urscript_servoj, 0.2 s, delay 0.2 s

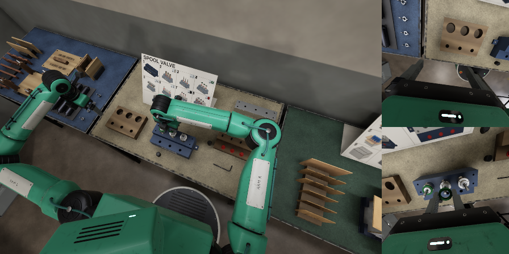R joints 94 2 -88 94 -86 92 -82, 477 131 166, 0 0 -100, -10 -99 0, 33. L joints 91 88 -74 112 97 -106 19, 435 519 231, 0 0 -100, -10 -100 0, 110. Torso joints 593. Base. Camera 209 -113 942, 36 18 -92, 31 -95 -7
servoj([1.6405, 0.0334, -1.5308, 1.6449, -1.5013, 1.6007, -1.4267]) # right
rq_move(178) # right
servoj([1.5950, 1.5428, -1.2938, 1.9634, 1.6882, -1.8444, 0.3373]) # left
rq_move(0) # left
set_torso([0.593])
set_base([0.000, 0.000, 0.0000])

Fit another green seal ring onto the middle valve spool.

servoj([1.6043, 0.0319, -1.5663, 1.6514, -1.5414, 1.5683, -1.4211]) # right
rq_move(255) # right
servoj([1.5949, 1.5437, -1.2939, 1.9635, 1.6884, -1.8438, 0.3367]) # left
